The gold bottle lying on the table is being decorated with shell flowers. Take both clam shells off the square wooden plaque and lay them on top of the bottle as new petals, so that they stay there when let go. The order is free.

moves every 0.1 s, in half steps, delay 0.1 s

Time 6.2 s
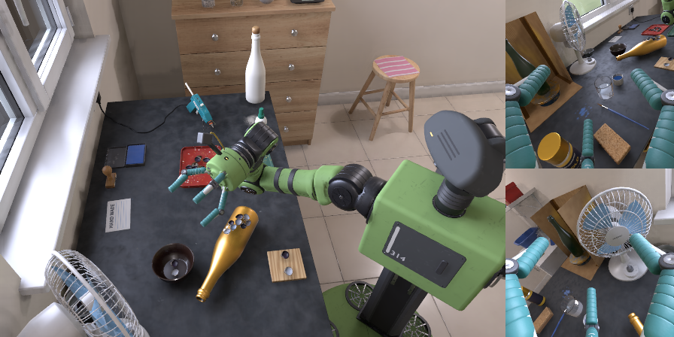C546 R469657376434515426425492566102e503712447 L551681272419513558555481581102e640714278

hold
R500498500 L500498500
R500492500e500492500 L500492500e500492500
R500482500e500482500 L500482500e500482500
R500472500e500472500 L500472500e500472500
R500462500e500462500 L500462500e500462500
R500452500e500452500 L500454500e500454500
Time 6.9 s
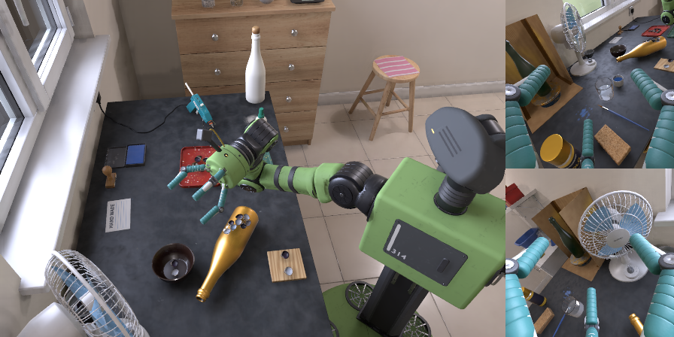C546 R469654376434515426425492566102e503708447 L551677272419513558555481581102e640710277

R500442500e498442500 L500444500e500444500
R500434500e496434502 L500434500e498438498
R500436500e496434502 L500434500e498438498
R500440500e498440502 L500438500e498442498
R500444500e500444500 L500444500e500446500
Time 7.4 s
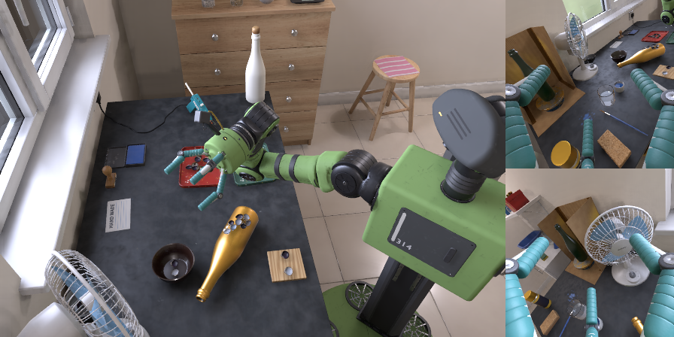C546 R469642376434515426425492566102e502698448 L551666272419513558555481581102e639701277

R500446500e500446500 L500446500e500446500
R500444500e500444500 L500444500e500446500
R500446500e500448500 L500446500e500446500
R500444500e500444500 L500444500e500444500
R500446500e502448500 L500446500e500446500
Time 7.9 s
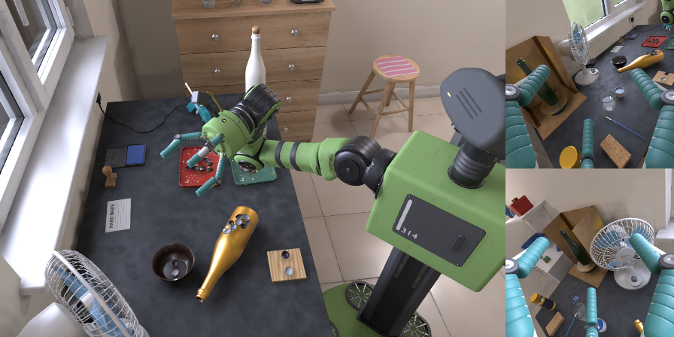C546 R469630376434515426425492566102e502684448 L551653272419513558555481581102e639687277

R500444500e500444500 L500444500e500444500
R500446500e500446500 L500446500e500446500
R500446500e500446500 L500446500e500446500
R500448500e500448500 L500448500e502446500
R500448500e502448500 L500448500e502448500
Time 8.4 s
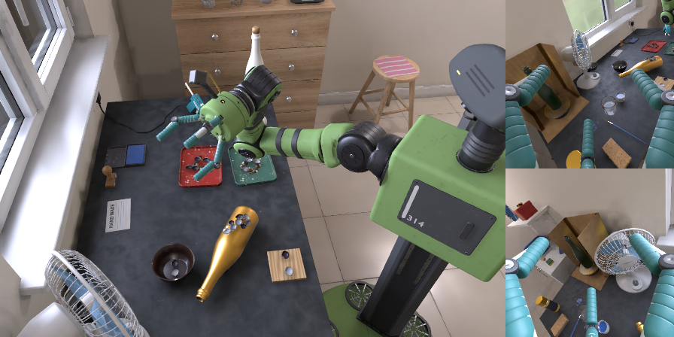C546 R469620376434515426425492566102e502676448 L551643272419513558555481581102e639678277

R500446500e500446500 L500446500e500446500
R500446500e500446500 L500446500e500446500
R500446500e500448500 L500446500e500446500
R500446500e500446500 L500446500e500446500
R500448500e500448500 L500448500e500446500
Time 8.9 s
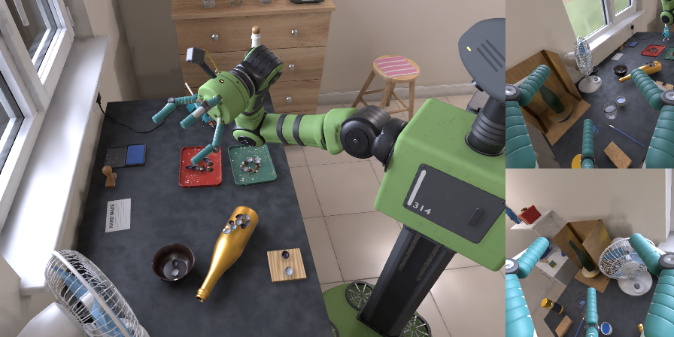C546 R469608376434515426425492566102e502662448 L551631272419513558555481581102e639665277

R500446500e500446500 L500446500e500446500
R500446500e500446500 L500446500e500446500
R500446500e500446500 L500446500e500446500
R500448500e500448500 L500448500e500448500
R500450500e500450500 L500450500e500450500
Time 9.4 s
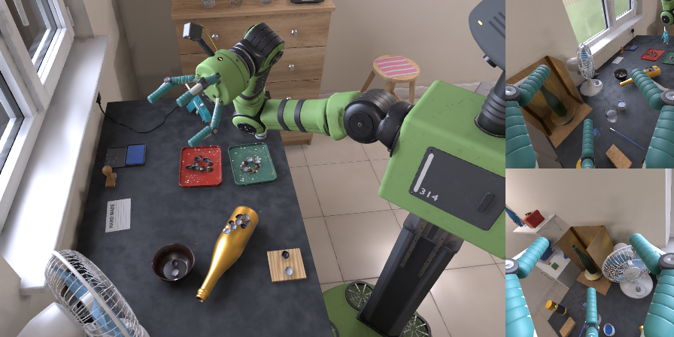C546 R469598376434515426425492566102e502654448 L551621272419513558555481581102e639657277

R500452500e502454498 L500452500e500452502
R500448500e500448498 L500448500e500448502
R500446500e500446500 L500446500e500446500
R500446500e500446500 L500446500e500446500
R500450500e502450500 L500450500e500448500
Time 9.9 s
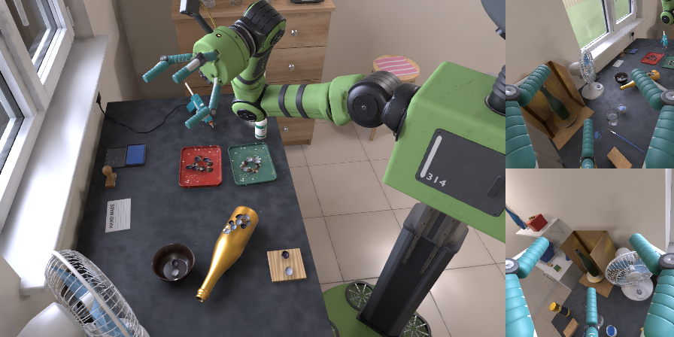C546 R469586376434515426425492566102e502641448 L551610272419513558555481581102e639644277

R500458500e504460496 L500458500e502452502
R500468500e504470496 L500468500e502462504
R500478500e504480498 L500478500e502474502
hold
hold
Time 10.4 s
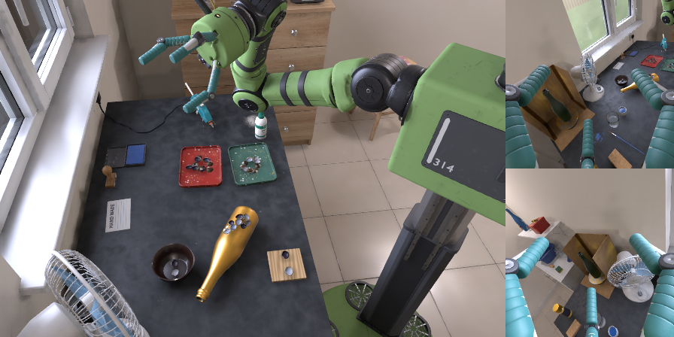C546 R469580376434515426425492566102e503636447 L551604272419513558555481581102e640637278

hold
R499502482508486495500
R498508464513474491500
R498516446519464487500
R500526436521460487500
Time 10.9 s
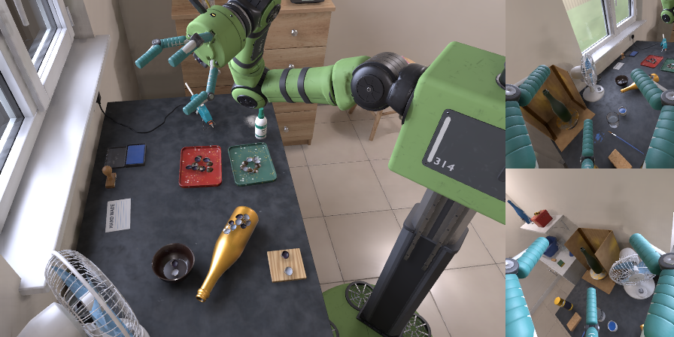C546 R469581372443522421418491556102e502631448 L551603272419513558555481581102e640637278

R503534430521458487500
R505542427521456487500
R509552425521458487500
R513562427521458487500
R519576431523460484500
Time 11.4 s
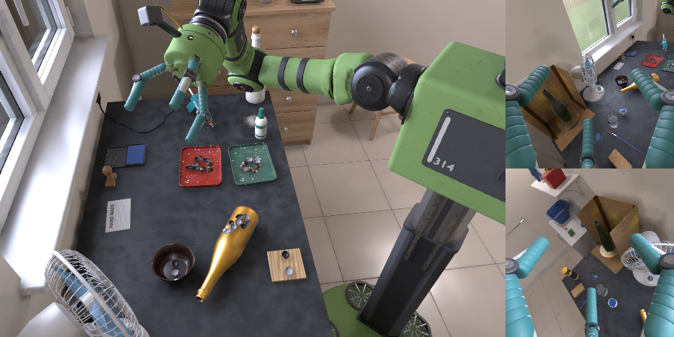C546 R470590357471540413404493529102e499621450 L551603272419513557555481581102e640637278

R526590434525460484460
R532606444529464484460
R537620455531468486460
R538632471535476486460e511378513
R541638485539482487481
